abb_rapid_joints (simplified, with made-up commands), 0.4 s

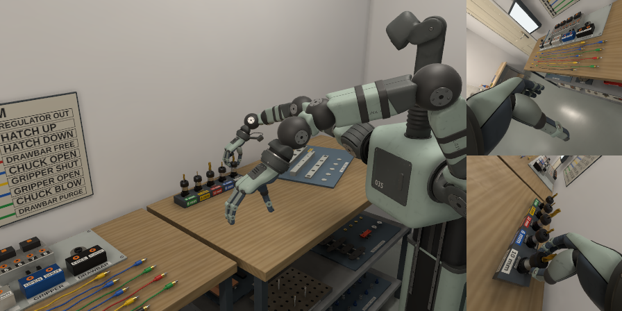R joints 144 71 -49 43 -50 -44 -41, 343 -712 951, 1 0 -100, 100 8 1, 27, tips 12 19 104, 20 59 105, 6 59 105, -9 36 47. L joints 153 1 32 91 32 -25 0, 569 72 1155, 0 0 -100, -100 0 0, 81, tips 13 10 103, 18 -89 104, 3 -89 105, -11 -90 102. Torso joints 743. Base. Camera 848 796 1579, -30 -89 -35, -94 33 -3
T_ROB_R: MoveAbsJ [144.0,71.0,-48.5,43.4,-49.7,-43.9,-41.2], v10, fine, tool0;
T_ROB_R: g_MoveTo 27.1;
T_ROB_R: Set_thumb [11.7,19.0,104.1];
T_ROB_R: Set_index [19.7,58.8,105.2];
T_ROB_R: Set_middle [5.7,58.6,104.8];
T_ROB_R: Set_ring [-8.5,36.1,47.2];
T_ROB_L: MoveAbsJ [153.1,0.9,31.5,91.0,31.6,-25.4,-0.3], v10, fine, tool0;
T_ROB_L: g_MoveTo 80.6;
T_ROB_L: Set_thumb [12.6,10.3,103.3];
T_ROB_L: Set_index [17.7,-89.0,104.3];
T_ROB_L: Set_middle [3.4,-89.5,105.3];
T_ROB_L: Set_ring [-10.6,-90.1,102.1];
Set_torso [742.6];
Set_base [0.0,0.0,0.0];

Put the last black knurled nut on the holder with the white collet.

T_ROB_R: MoveAbsJ [144.9,47.7,-60.8,79.1,-29.1,-8.5,-14.7], v400, fine, tool0;
T_ROB_R: g_MoveTo 12.4;
T_ROB_R: Set_thumb [14.5,29.7,102.0];
T_ROB_R: Set_index [18.8,53.4,104.1];
T_ROB_R: Set_middle [5.7,54.5,103.8];
T_ROB_R: Set_ring [-8.5,36.2,47.1];
T_ROB_L: MoveAbsJ [153.1,0.9,31.5,90.8,31.6,-25.4,-0.4], v10, fine, tool0;
